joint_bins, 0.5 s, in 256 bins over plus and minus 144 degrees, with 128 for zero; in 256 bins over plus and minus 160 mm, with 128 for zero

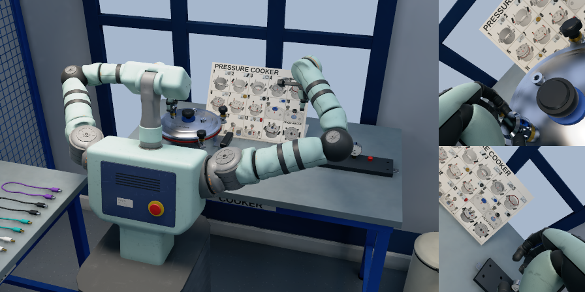R joints 117 107 -76 110 125 -93 60, 473 -379 1143, 0 0 -100, 100 0 0, 19, tips 13 17 91, 14 62 91, 5 36 63. L joints 114 64 -74 118 109 -104 116, 502 106 1055, 0 0 -100, -100 -3 0, 16, tips 14 -19 91, 14 -58 92, 6 -38 53. Torso joints 181. Base. Camera -1067 -563 1924, 82 25 -52, 29 -96 -1

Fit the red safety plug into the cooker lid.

128 128 128 128 128 128 128 60 128 128 128 128 128 128 128 128 128 128 128 128 128 128 128 128 81 128 132 128 127 122 127 128 128 132 128 128 128 128
